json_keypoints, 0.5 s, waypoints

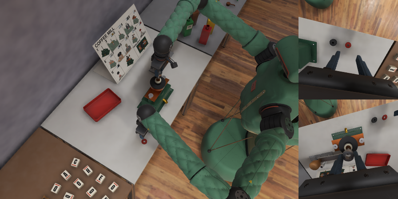R 715 68 275, 1 0 -100, 37 93 0, 34. L 738 356 130, 0 0 -100, 38 93 0, 50. Camera 691 897 1384, 4 -51 -86, -99 -15 4
{"right": {"points": [714.5, 67.4, 395.1, 705.2, 42.6, 275.0, 725.4, 92.5, 275.2]}, "left": {"points": [738.5, 355.8, 250.0, 751.6, 388.2, 130.0, 725.0, 323.4, 130.0]}}

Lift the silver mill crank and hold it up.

{"right": {"points": [681.3, 17.1, 398.7, 677.4, 7.4, 278.7, 685.0, 26.3, 278.6]}, "left": {"points": [738.4, 355.5, 250.0, 753.4, 392.6, 130.0, 723.0, 318.5, 130.0]}}
